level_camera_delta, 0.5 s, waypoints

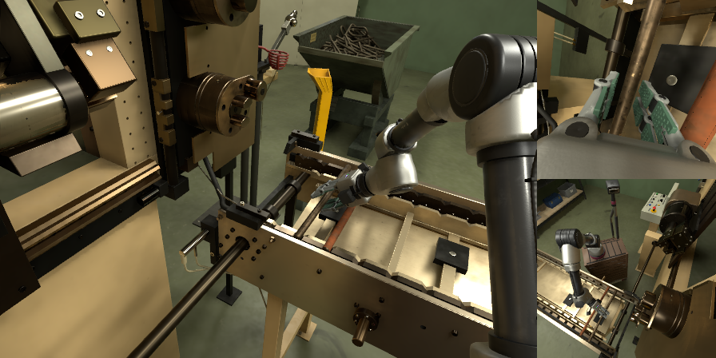R 197 581 793, -53 68 50, 61 72 -34, 36. Camera 1486, 3 55 83, 100 -6 0

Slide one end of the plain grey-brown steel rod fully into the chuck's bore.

R498503501500501499464
